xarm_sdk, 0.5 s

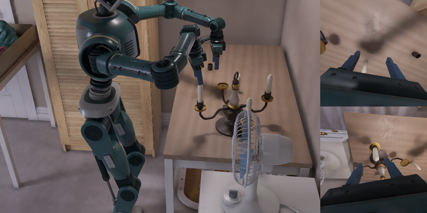R 422 -107 1110, 17 3 -99, -21 98 0, 64. L 513 272 986, 0 0 -100, -8 100 0, 76. Base. Camera 398 -1610 1940, -8 84 -54, 100 7 -3
right.set_servo_cartesian([421.7, -107.0, 1110.0, -179.9, 9.7, -167.8])
right.set_gripper_position(491)
left.set_servo_cartesian([513.2, 271.7, 985.6, -180.0, -0.1, -175.5])
left.set_gripper_position(590)
base.move(0.0, 0.0, 0.0)

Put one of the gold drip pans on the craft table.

right.set_servo_cartesian([421.7, -107.1, 1110.5, -180.0, 9.7, -167.8])
left.set_servo_cartesian([527.3, 165.4, 1010.7, -180.1, 0.0, -182.7])
base.move(0.1, 0.1, 0.0)
